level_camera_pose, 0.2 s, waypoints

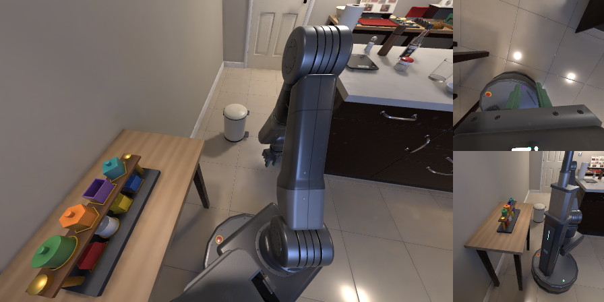R 241 702 447, 0 100 -1, 98 0 22, 30. Base. Head 54 52. Camera 1349, 0 79 61, 100 0 0
R560676362500600499598500522030 B500500500 E500500

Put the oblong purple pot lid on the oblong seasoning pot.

R560716359500600500598500521030 B500500499
